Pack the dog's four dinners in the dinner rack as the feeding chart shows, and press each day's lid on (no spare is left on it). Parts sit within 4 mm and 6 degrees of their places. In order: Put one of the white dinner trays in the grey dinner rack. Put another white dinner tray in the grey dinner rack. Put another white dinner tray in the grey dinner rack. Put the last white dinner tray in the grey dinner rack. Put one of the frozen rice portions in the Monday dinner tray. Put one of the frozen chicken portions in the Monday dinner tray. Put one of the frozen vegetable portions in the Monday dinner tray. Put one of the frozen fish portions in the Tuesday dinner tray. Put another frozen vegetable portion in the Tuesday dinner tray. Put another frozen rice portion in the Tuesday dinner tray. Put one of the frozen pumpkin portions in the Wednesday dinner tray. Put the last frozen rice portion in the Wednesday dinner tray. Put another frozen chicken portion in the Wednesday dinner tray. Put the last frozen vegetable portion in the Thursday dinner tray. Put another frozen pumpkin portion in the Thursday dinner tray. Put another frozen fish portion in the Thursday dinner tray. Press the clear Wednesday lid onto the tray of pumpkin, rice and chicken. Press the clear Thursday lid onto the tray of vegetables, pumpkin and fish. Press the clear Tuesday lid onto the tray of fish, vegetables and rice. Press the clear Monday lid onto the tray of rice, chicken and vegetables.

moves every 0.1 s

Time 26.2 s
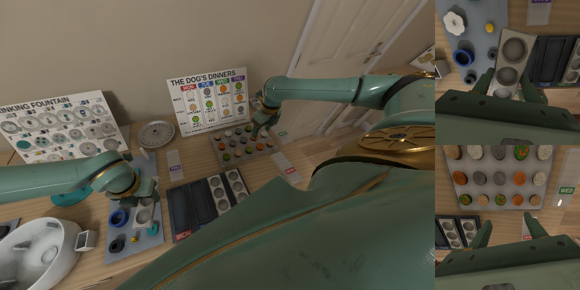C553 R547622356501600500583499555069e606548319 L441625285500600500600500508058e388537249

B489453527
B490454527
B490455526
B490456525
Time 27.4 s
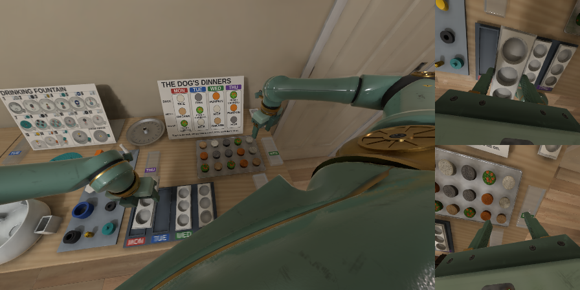C553 R547622356501600500583499555069e606548319 L441625285500600500600500508058e388537248

B496482511
B497485508
B497489506
B498493504
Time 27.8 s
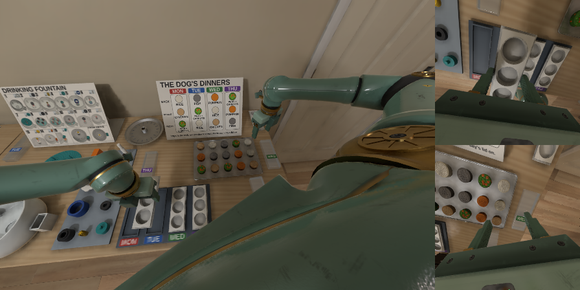C553 R547622356501600500583499555069e606548319 L441625285500600500600500508058e388537248

hold
hold
hold
hold
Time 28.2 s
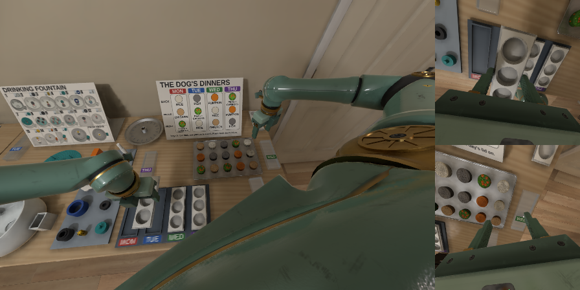C553 R547622356501600500583499555069e606548319 L442625285500600500600500508058e388537249

hold
hold
hold
R501502506501502501505 L499508499
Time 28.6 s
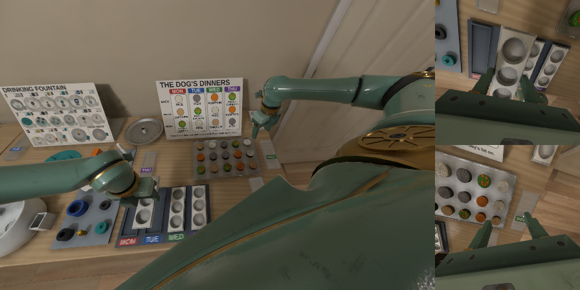C553 R547622356501600500583499555069e606548319 L442625285500600500600500508058e388537249

R503505515503504502500 L498519499
R506509525504506502500 L497530499
R507512534505508503500 L496538499500499500500
R507514542507510504500 L497539499
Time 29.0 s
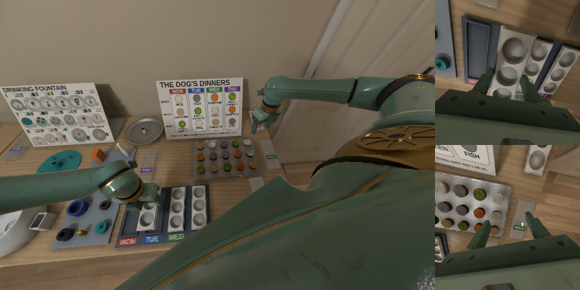C553 R549625364498600504587499549074e604550320 L440635285500600500600500509058e389545249

R508514547509511504500 L497535499
R510514549509511503500 L498526499
R510515550509511503500 L499517499
R510516550510512503500 L500508499
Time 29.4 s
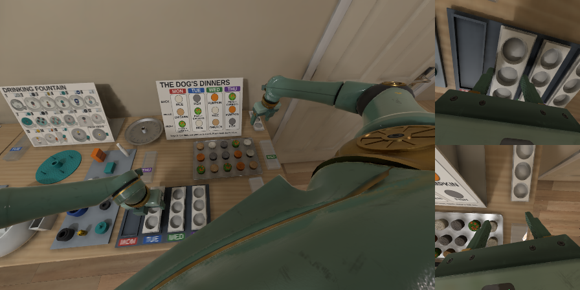C553 R553632387494598517594500533074e599556324 L439649285500600500600500509058e391553250

R511517548511512502500
R511519547510512502500
R510521545510511502500
R508522536509509501500
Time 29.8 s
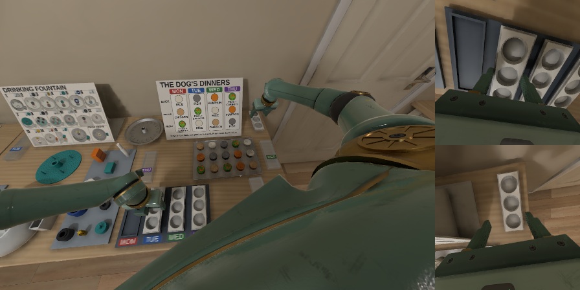C553 R557640405495595529598500518074e588565328 L439650285500600500600500509058e391554250

R506520524507507500500
R503515513504505499500
R501510505
R500505501
